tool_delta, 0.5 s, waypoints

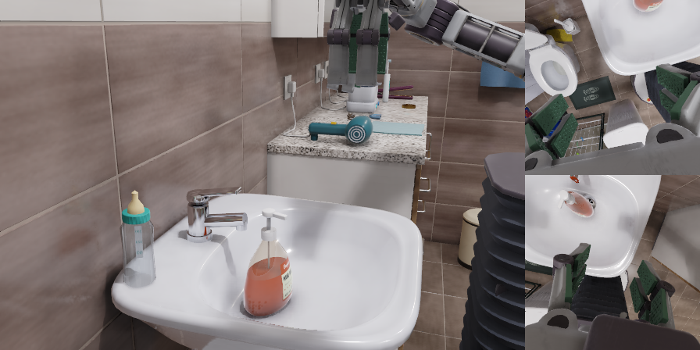R 164 110 968, -14 99 6, 36 0 93, 70. L 116 64 584, 0 100 0, 32 0 95, 112. Camera 1246, 0 30 95, 100 0 0

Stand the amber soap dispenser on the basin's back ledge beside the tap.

R501382633492562518500 L500500501500500500500
